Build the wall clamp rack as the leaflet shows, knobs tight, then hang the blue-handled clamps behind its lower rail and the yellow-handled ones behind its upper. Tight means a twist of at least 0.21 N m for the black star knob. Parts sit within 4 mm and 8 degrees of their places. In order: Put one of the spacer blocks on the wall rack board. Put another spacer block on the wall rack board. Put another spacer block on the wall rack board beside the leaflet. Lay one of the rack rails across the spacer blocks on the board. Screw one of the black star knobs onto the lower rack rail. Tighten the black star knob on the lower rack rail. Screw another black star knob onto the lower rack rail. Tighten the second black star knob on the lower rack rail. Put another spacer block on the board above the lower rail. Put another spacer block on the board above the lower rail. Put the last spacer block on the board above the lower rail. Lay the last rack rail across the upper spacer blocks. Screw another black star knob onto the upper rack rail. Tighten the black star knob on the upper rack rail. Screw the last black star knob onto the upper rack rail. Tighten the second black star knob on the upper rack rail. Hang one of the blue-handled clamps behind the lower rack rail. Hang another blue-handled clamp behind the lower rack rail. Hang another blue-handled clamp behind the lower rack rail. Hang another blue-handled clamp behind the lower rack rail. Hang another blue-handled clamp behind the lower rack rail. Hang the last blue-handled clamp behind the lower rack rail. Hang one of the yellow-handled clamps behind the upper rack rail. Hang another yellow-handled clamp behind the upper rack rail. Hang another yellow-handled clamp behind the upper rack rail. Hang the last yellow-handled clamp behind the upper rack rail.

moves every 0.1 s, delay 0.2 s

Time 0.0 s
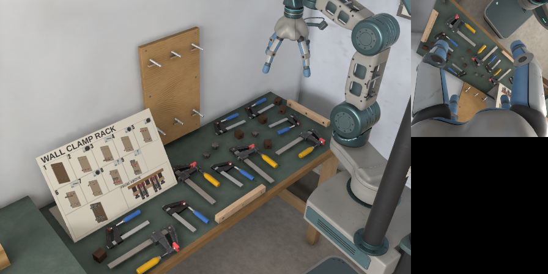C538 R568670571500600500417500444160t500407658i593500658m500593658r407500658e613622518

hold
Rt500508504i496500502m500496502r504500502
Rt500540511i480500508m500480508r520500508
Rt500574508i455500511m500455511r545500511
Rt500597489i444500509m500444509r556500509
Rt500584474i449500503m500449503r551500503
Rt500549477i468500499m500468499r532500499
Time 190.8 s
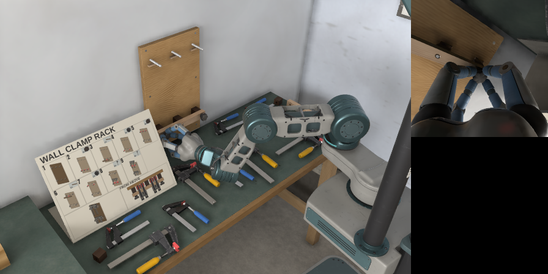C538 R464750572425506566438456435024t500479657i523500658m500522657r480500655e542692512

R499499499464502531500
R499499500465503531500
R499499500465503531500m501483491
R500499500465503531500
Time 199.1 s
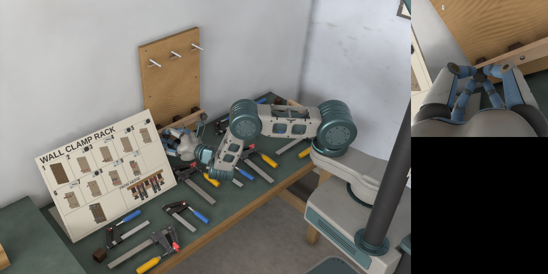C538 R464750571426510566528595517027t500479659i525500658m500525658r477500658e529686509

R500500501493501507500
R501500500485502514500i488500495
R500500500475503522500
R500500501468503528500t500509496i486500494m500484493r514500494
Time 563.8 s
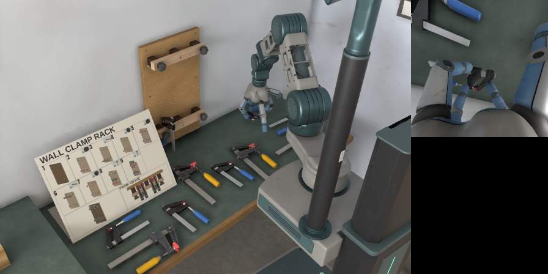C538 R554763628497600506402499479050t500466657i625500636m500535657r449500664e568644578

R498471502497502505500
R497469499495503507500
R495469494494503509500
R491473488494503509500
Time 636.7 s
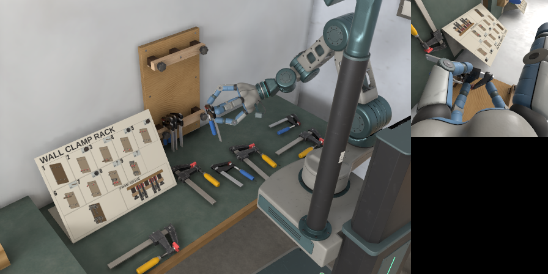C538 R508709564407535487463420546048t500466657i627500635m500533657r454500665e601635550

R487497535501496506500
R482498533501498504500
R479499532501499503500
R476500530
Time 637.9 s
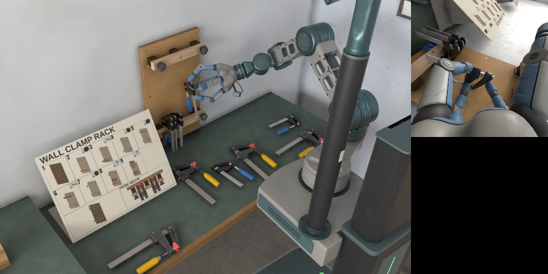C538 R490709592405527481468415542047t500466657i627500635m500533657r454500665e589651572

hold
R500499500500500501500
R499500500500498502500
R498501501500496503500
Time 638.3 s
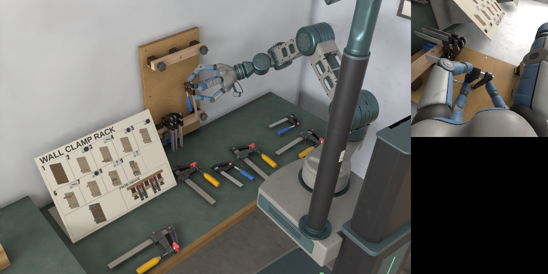C538 R490709592405526481468415542047t500466657i627500635m500533657r454500665e589651572

R497501502499494503500
R496502502499493504500
R496503502499493504500
R497503502499494504500
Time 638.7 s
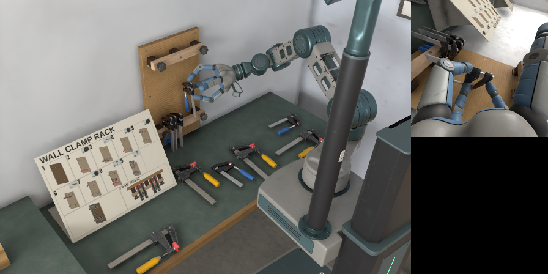C538 R489709593406521472469414540047t500466657i627500635m500533657r454500665e587657578

R498504501499495503500
R499505501
R499505500500499501500
R500505500
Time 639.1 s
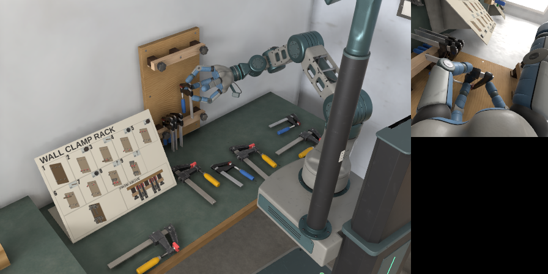C538 R488711593407518467469413539047t500466657i627500635m500533657r454500665e584663582

R500506500
R499505500
R500505499
R500505500
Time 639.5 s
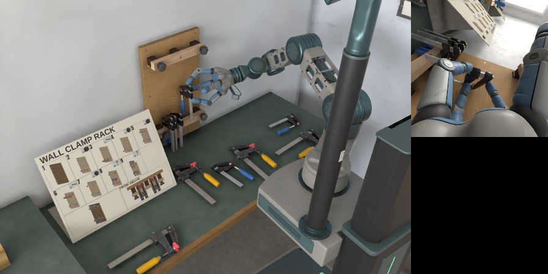C538 R488714593407518466469413539047t500466657i627500635m500533657r454500665e583665583

R500506500
R500505500
R500505500
R501505500
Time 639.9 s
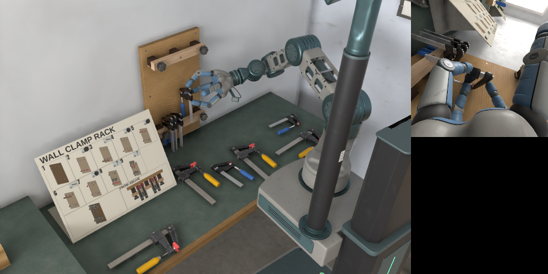C538 R488716593407518466469413539047t500466657i627500635m500533657r454500665e583667584

R500506500
R500505500
R500505500
R500500500
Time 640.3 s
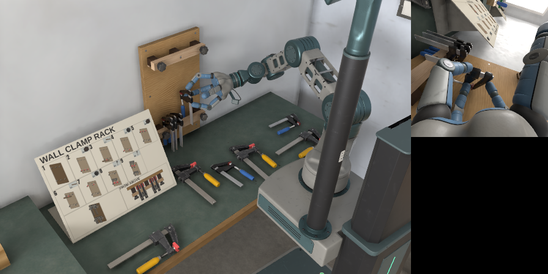C538 R488718593408518466469413539040t500469657i627500635m500528655r454500665e583668584

hold
hold
hold
hold
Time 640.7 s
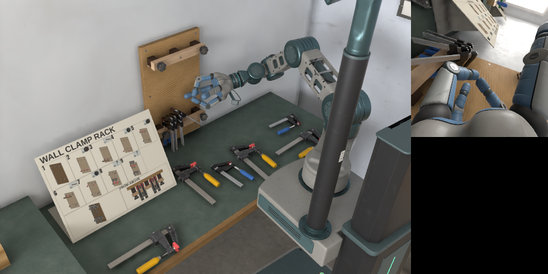C538 R488718593407518466469413539000t500486650i627500635m500502642r454500665e583669584

hold
hold
hold
hold
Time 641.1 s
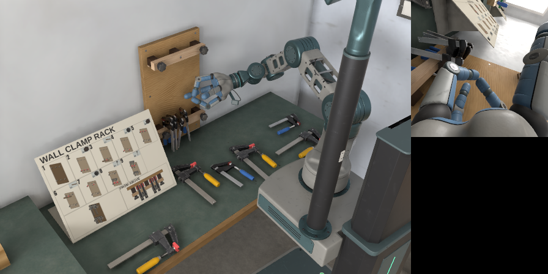C538 R488718593407518466469413539000t500486650i627500635m500502642r454500665e583669584

hold
hold
hold
hold
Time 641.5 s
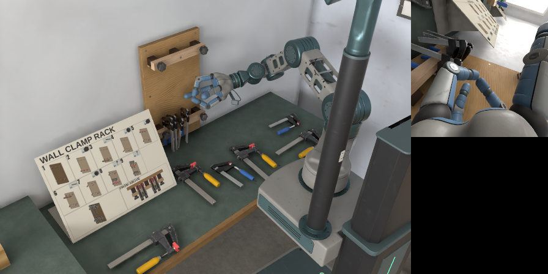C538 R488718593407518466469413539000t500486650i627500635m500502642r454500665e583669584

hold
hold
hold
hold
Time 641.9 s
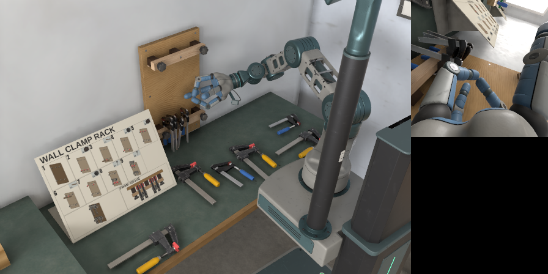C538 R488718593407518466469413539000t500486650i627500635m500502642r454500665e583669584

R503500496498502499500
R507500492495505499500
R510499488493509499500
R512499486491512499500
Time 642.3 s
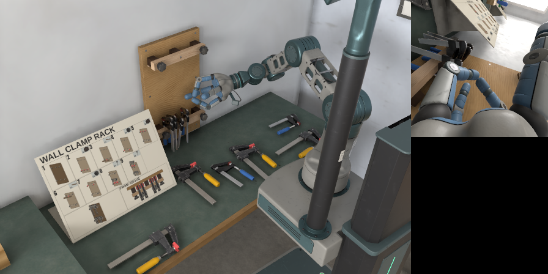C538 R489718592406517469470415543000t500486650i627500635m500502642r454500665e584666583

R514499484490512499500
R514500484490512499500
R513500483490512499500
R513499483491512498500
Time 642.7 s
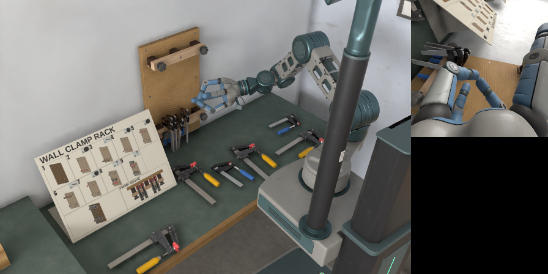C538 R494718586402515484478422559000t500486650i627500635m500502642r454500665e589659576

R511499487493510499500
R507499491494507499500
R503500495
R501500498
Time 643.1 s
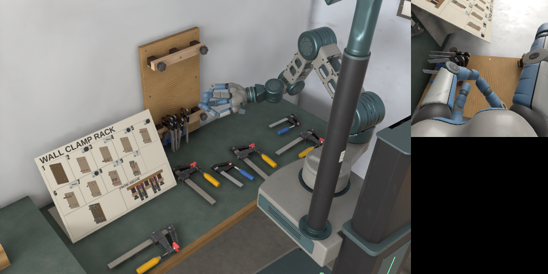C538 R499718580401516498487431571000t500486650i627500635m500502642r454500665e591653570

hold
hold
Re503502496
Re507504490
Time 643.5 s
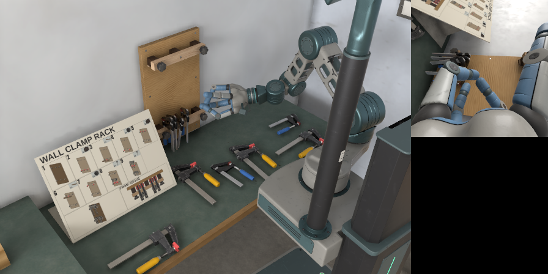C538 R499718580401516498487431571000t500486650i627500635m500502642r454500665e591653570

Re509505487
Re509506487
Re509507487
R500500500499501500500t500490508i497500503m500520516r465500497
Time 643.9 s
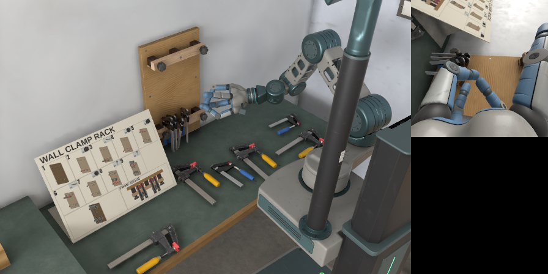C538 R499718580401516497487431571000t500486650i627500635m500502642r454500665e594655565

R500500498498503500500r422500473
R500501497496505500500t500493506m500516513
R500502494493509499500t500501502m500504505
R500503493491512499500t500504500m500498501
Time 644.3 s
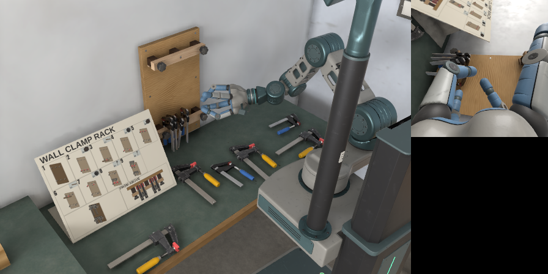C538 R499718579401516501490433573023t500477657i625500637m500519656r393500651e595655562

R498504492490512499500t500505500m500495500r494500495e495490478
R498505493490512498500t500505500m500495500
R498505493491513498500t500505500m500495500
R496508494490513498500t500505500m500495500
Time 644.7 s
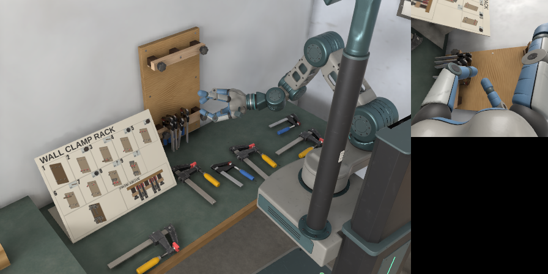C538 R498720577403519515502444583015t500482658i625500638m500516657r376500638e592651554

R495508494490513499500t500505500m500495500
R496508493490513498500t500505500m500495500
R495509494491513498500t500505500m500495500e474478473
R495508495492512498500t500505500m500495500e479485462
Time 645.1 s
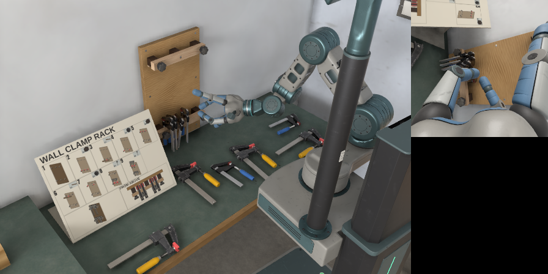C538 R497723575408524530517457589003t500488658i625500638m500511658r376500638e584644548

R496505495492512499500t500502499m500497499
R495505497491513499500t500508495i498500502m500487493r502500502
R494506498491515498500t500516490i495500505m500476484r505500504
R494508497490515498500t500522486i493500506m500468476r507500506e496510467
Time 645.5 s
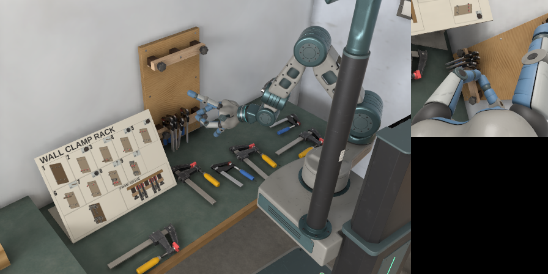C538 R494727572415531542533470589000t500492657i624500638m500507657r377500639e578641533

R493510496490514498500i493500506r507500506e490508476
R492511497490514498500i493500505r507500505e485507482
R491511497490514498500i493500505r507500505e482507487
R490512497491514498500i493500505r507500505e482508490
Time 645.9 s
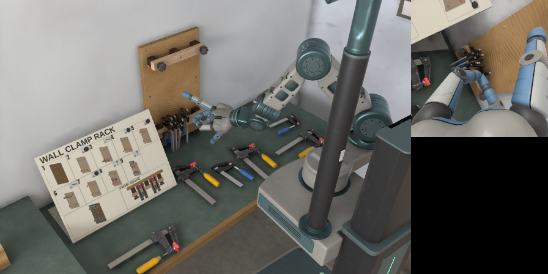C538 R492731571423539551548481586000t500494656i616500645m500506657r384500645e575645523

R489514498491514498500i493500505r507500505e482509492
R488514498490514498500i493500505r507500505e481508495
R487514498490513499500i493500504r507500504e479508498
R486516499490513499500r504500502e478509500
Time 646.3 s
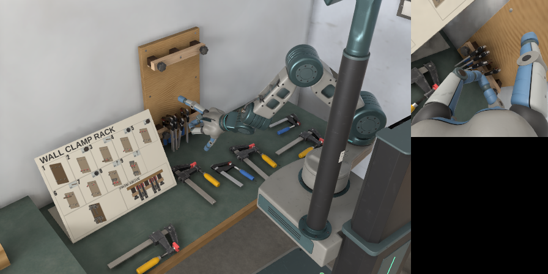C538 R487736570435548559564492577000t500494656i608500651m500506657r392500651e567648520

R488514499492511498500e480507501
R491510499494508498500i496500502r504500502e484505501
R494506499497505499500i496500502r505500502
R498503499499502500500i496500502
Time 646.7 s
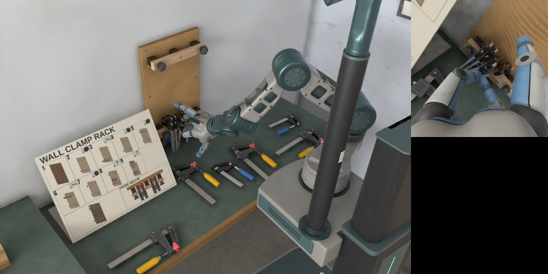C538 R482742570446557562576500566000t500494656i602500654m500506657r398500654e559651521

Ri497500501r504500502
Ri497500501
hold
hold
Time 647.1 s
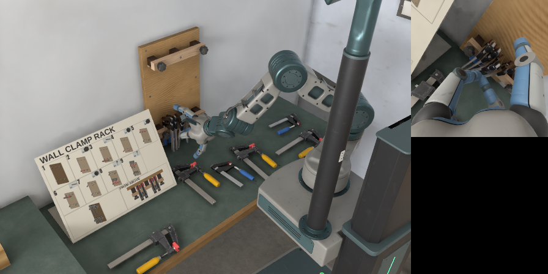C538 R482743570447557562576500565000t500494656i597500656m500506657r402500656e558652520

R500500501
R498500503
R497501504
R497501504e494499504
R497501504e493498504
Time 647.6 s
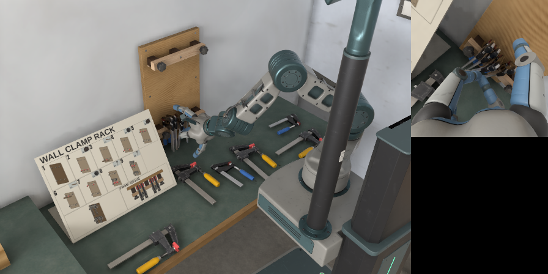C538 R481743571447557562576500565000t500494656i597500656m500506657r402500656e558652521

R497502505e494499504
R498501505
R498501505
R499499505
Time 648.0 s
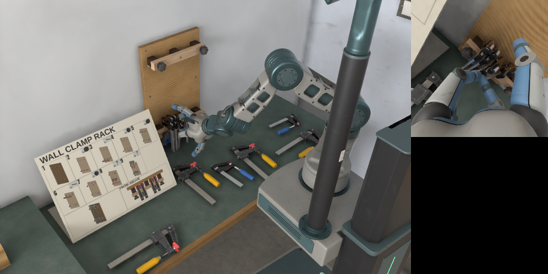C538 R480744573447557562576500565000t500494656i597500656m500506657r402500656e555651523

R500498506
R500498506
R500498506t500515491i499500501m500476483r502500500
R501498506t500510495i497500501m500484490r503500501
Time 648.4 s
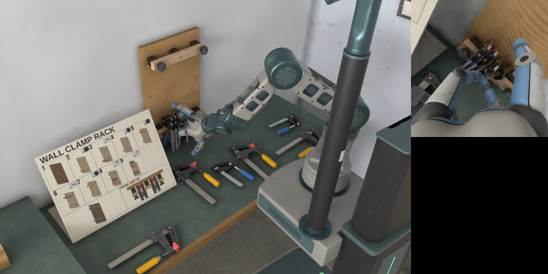C538 R480743575447557562576500565000t500494656i597500656m500506657r403500656e555651524

R502498506t500509495i498500501m500485491r502500501
R502498505t500510495i499500500m500483490r499500500
R501498506t500513492i502500499m500480487
R501499505t500515491m500477484
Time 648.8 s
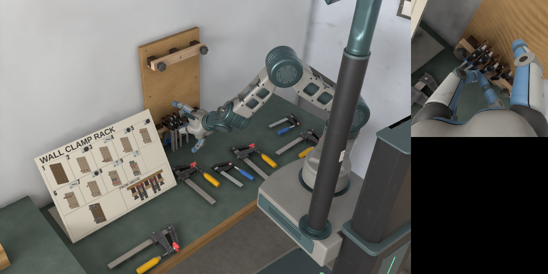C538 R481742577447557562576500565000t500493657i595500657m500507657r404500657e556650525

R501499504t500517490m500474482
Rt500518488m500471479
R500500502t500520486m500469476
hold
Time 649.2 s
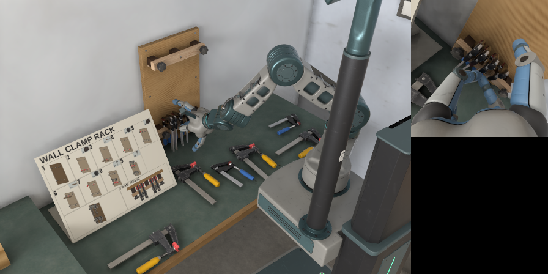C538 R481742578447557562576500565000t500494656i597500656m500506657r403500656e557650526

Rt500520487
hold
R500500500
R502501498
R503501495
R502500493
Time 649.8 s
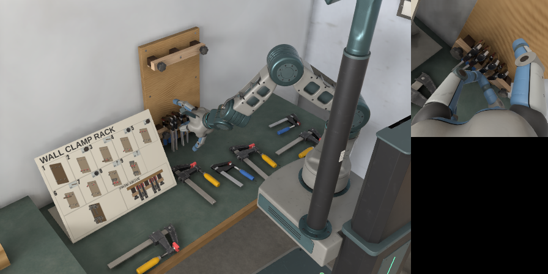C538 R482742578447557562576500565000t500494656i597500656m500506657r403500656e557650526

R501500494
hold
R500500499
hold
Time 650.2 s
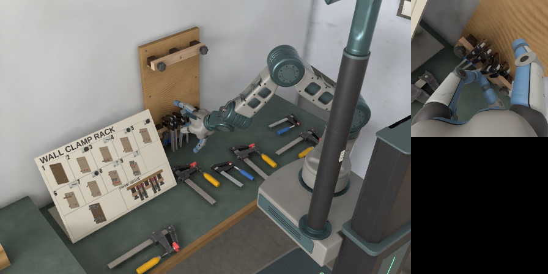C538 R482742576447557562576500565000t500494656i597500656m500506657r403500656e557650525

hold
hold
hold
hold
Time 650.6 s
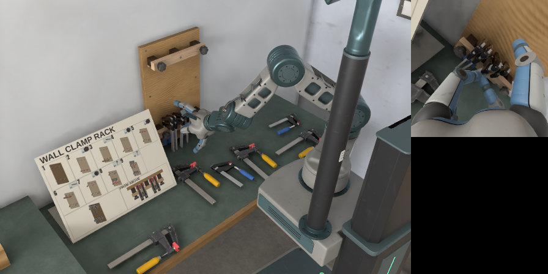C538 R482742576447557562576500565000t500494656i597500656m500506657r403500656e557650525

hold
hold
hold
hold
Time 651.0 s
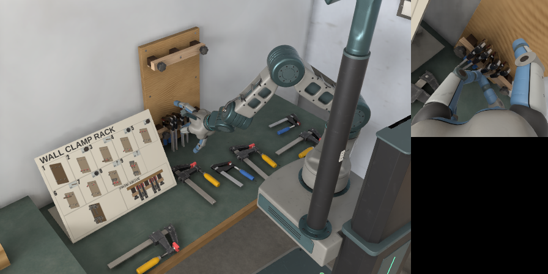C538 R482742576447557562576500565000t500494656i597500656m500506657r403500656e557650525

hold
hold
hold
hold
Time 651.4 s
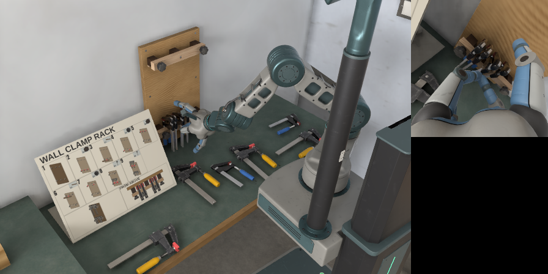C538 R482742576447557562576500565000t500494656i597500656m500506657r403500656e557650525

hold
R500501500
R500505501
R499509502
